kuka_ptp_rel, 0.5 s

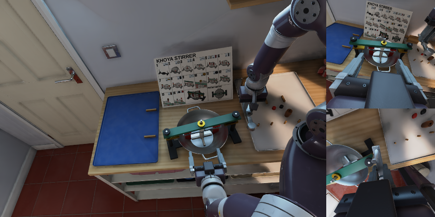R joints 48 6 45 116 -2 12 33, 232 -380 219, 0 -1 -100, -98 -19 0, 17. L joints -26 12 84 71 -50 -58 11, 381 -131 228, 29 -87 -40, -95 -32 0, 94. Torso joints 906. Base. Camera 339 147 937, 29 -52 -80, -95 -26 -18

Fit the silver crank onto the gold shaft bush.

R: PTP_REL {A1 -6.01, A2 2.06, A3 -2.05, A4 -3.05, A5 1.46, A6 3.33, A7 22.03}
R: GRIP(0.0)
L: PTP_REL {A1 -0.03, A2 -0.05, A3 0.03, A4 0.04, A5 0.05, A6 0.00, A7 -0.03}
